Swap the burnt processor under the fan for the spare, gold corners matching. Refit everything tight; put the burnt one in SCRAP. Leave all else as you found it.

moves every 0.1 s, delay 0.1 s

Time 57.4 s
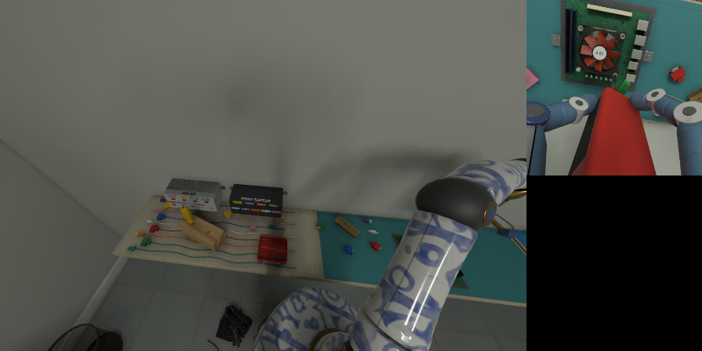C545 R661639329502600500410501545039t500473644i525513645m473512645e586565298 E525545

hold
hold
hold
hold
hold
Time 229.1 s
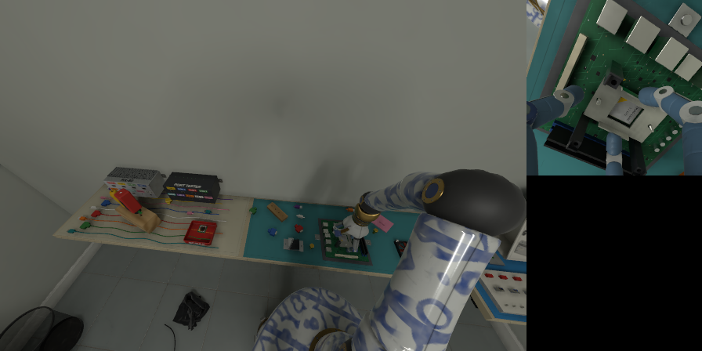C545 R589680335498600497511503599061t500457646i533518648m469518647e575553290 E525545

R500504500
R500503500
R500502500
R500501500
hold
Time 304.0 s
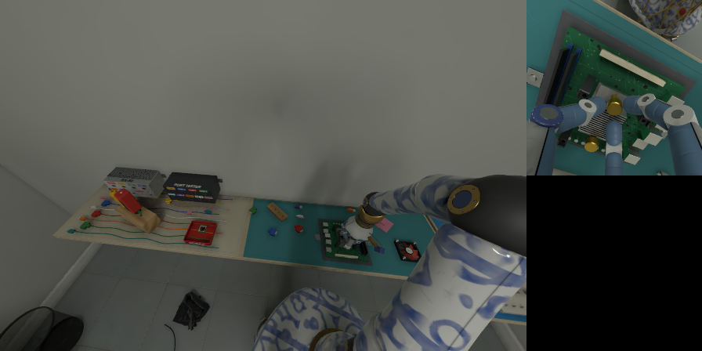C545 R588673331500600500400500506022t500481646i517509646m484509646e574547281 E525545

R500503499500449500500
R500504500500468500500
R500505500
hold
hold
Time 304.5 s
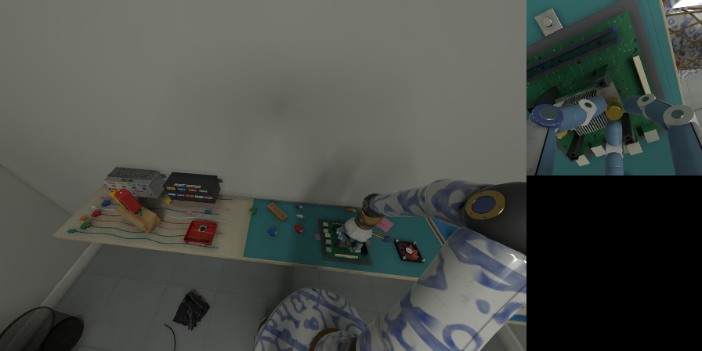C545 R588675330500600500414500449022t500481646i517509646m484509646e580549280 E525545

hold
R500500500500500500500t500504500i496498500m503499500
hold
Rt500504500
Rt500501500i499500500m499500500
Rt500504498i496498498m504498498
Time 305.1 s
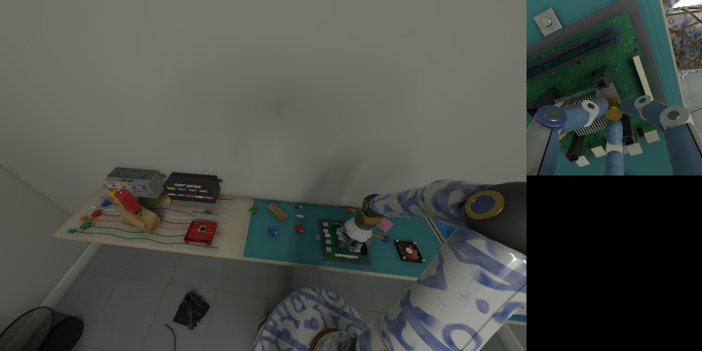C545 R588675330500600500414500449016t500484647i514508646m486508646e580549280 E525545

Rt500507496i492495495m508495496
R500500500500513500500
R500500500500536500500t500507497i491495496
R500499500500551500500i492496496
R500499500500556500500t500508497i490495496m508494496
R500499500500557500500t500509496i489494494m509494495
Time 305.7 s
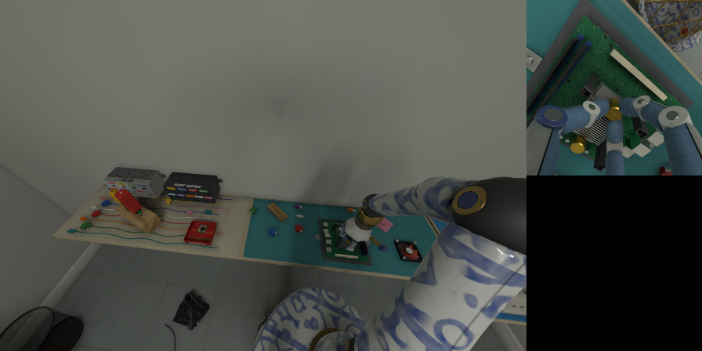C545 R588676330500600500401500514013t500485646i513507646m488508645e576548282 E525545

R500499500500557500500t500510495i488494493m510493494
R501500500500557500500
R501500500500557500500e483499508
R500499500500556500500m510492494
R500500500500557499500i486497493m508490494
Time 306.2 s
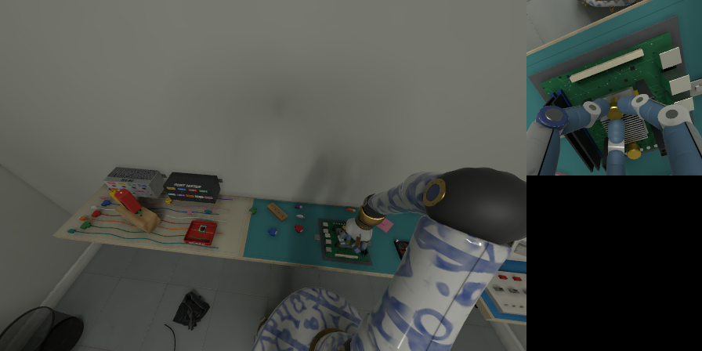C545 R588676330499600500466500594012t500486646i513506645m489509645e568547286 E525545

R500499500500557499500t500508496i488497494m507491495
R500499500500557500500t500509496i486496494m508491495
R501500499500557500500m509491494
R501500499500557500500
R500500499500556500500i487495493
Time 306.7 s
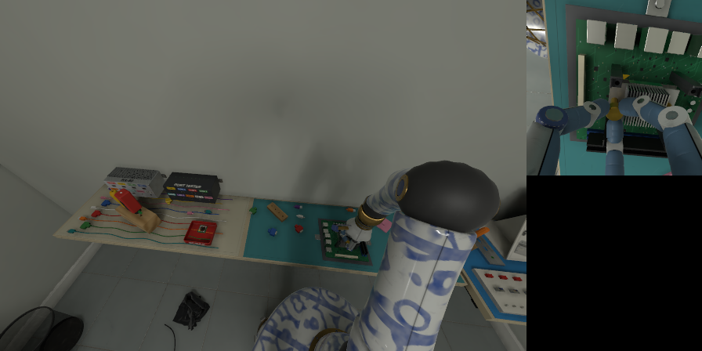C545 R588676330500600500558500581012t500486646i513507646m488508645e561548289 E525545

R500500499500556500500
R500501498500557500500
R500500498500557500500
R499500498500557500500
R499500499499557500500
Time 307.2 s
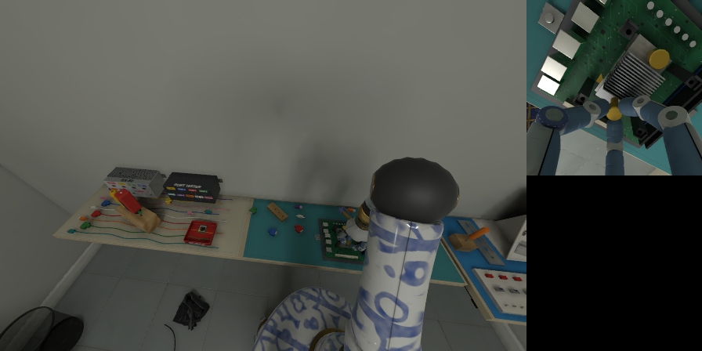C545 R588676330500600500597500477012t500486646i513506646m488508645e551550293 E525545

R499500499499557500500e480507510
R499500499500557500500
R499500498500557500500i487496493m508490494
R498500499499556500500
R498500499499556500500
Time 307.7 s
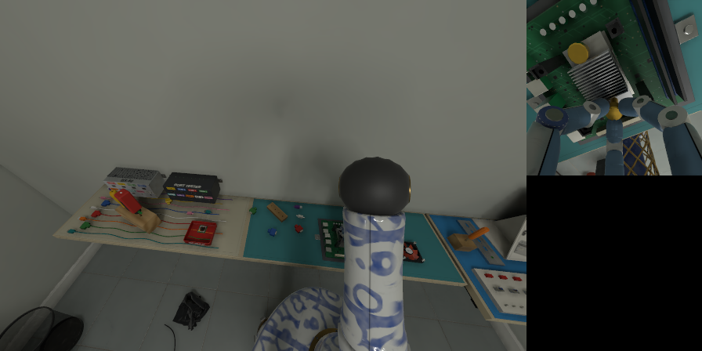C545 R588676330500600500535500406012t500486646i513506646m488507645e544553297 E525545

R498500499500557500500
R499501499500545500500i485498493
R498500499499521501500
hold
R499501499500500500500
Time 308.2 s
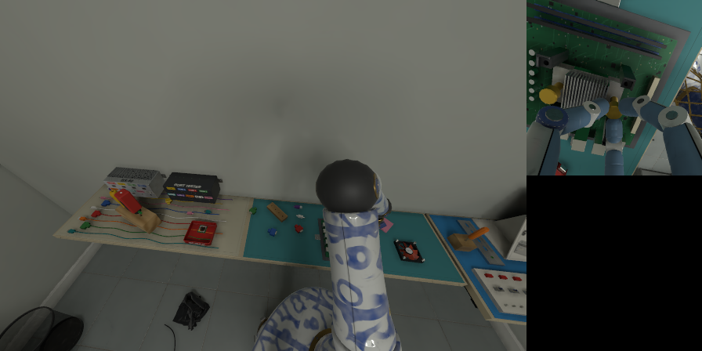C545 R588675330500600500464500407012t500485646i513507646m488507645e536557301 E525545

hold
Rt501510495i487496493m508492495
Rt500505498i493498497m504496498
R498500500t500500501i500500501m501500500
Rt500499500i501501500m499500500
Rt500498500i501501500m498501500
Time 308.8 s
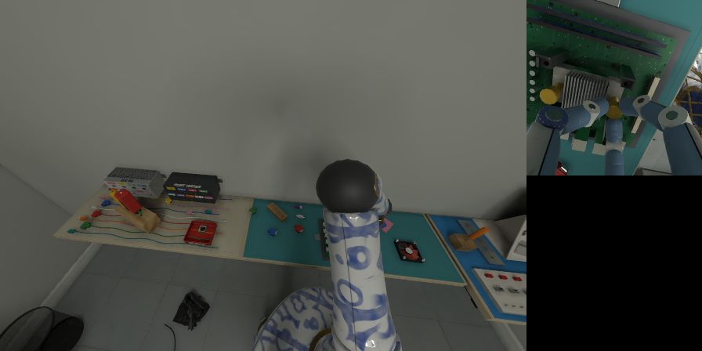C545 R588675331500600500464500407014t500484647i514507647m488507645e536557300 E525545

Rt500498499i501501499
Rm497501500
hold
Rm496502501
R500500499500487500500m495502501
R500498499500464500500e508494494
R500496499500449500500m495502502
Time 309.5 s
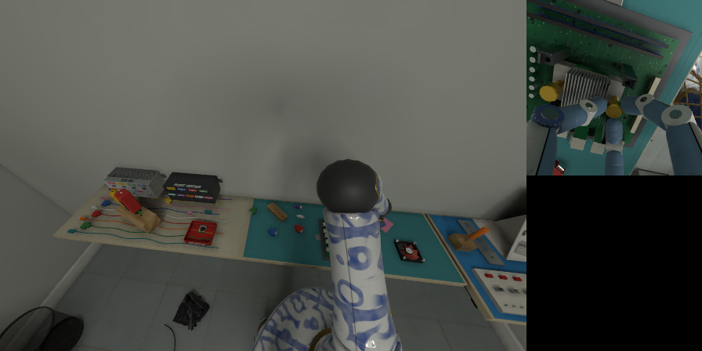C545 R588675330500600500472500404017t500482646i516508646m487507644e537556300 E525545

R501495499500444500500m500500501
R501496500501443500500t500499500m502499500
R501498500501443500500i500501500m501500500
R500499500500443500500
R500500500500443500500i501501500m499501501
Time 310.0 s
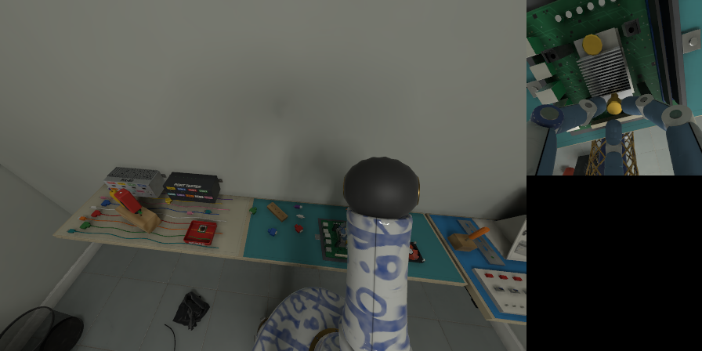C545 R588673330500600500568500426019t500481646i516508646m485508645e545551294 E525545

R501500500500443500500m499501501
R501500500500443500500i501501501
R501499500500443500500
R501499500500444501500
R500500500500444501500
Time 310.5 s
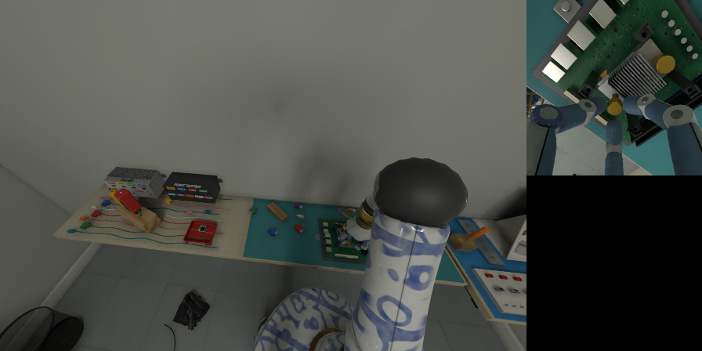C545 R588673330501600500597499526022t500481646i517510647m484509646e554548290 E525545

R500500501500443500500
R500500501500443500500
R501500500500444500500
R500500500500444500500
R500499500500443500500
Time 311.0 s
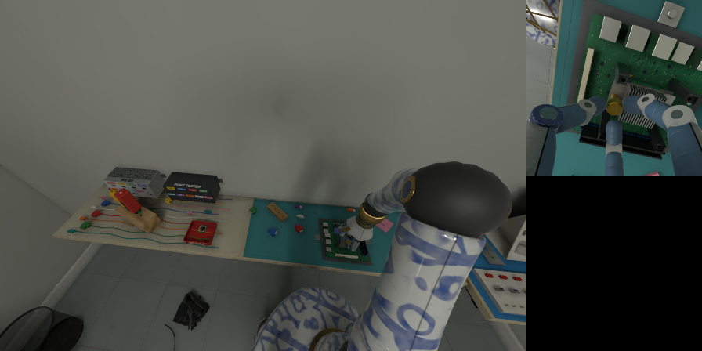C545 R588673330500600500524500597022t500481646i517510647m484509646e562547286 E525545

R500499501500443501500
R500500500500443501500
R500500500500443500500
R499500500500444500500e509500496
R499500500500444500500
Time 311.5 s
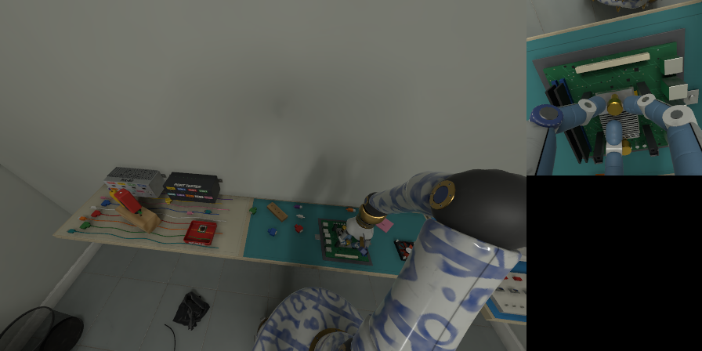C545 R588673331500600500425500566022t500481646i517510647m484509646e570546283 E525545

R499500500500443500500
R500500499500443500500
R500502499500443500500
R500504500500456500500
R500505500500479500500
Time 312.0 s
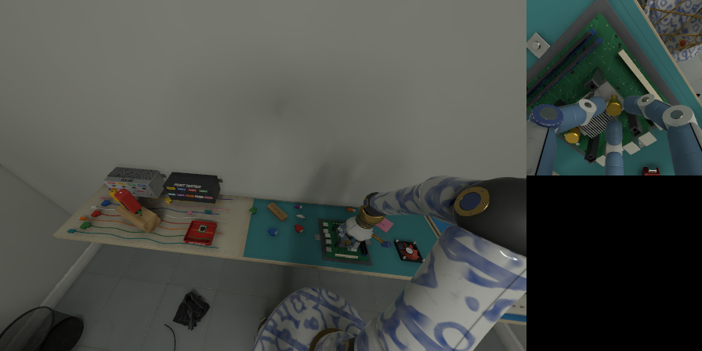C545 R588674330500600500409500458022t500481646i517510647m484509646e578548280 E525545

R500504500
hold
hold
hold
Rt500505500i495497499m504498500
hold
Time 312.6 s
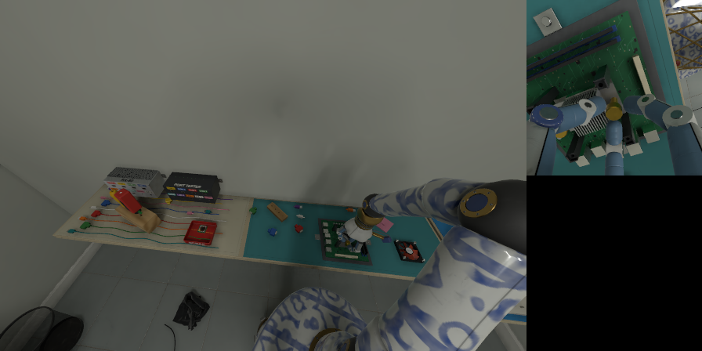C545 R588675330500600500414500449022t500481646i517510647m484509646e579549280 E525545

Rt500501500i499499500m501500500
Rt500503498i495497497m505497497
Rt500507496i490494495m510494495
Rt500510495i487492493m513492493
R500499500500513500500
R500499500500536500500m511493494
R500499500500552500500i488494494
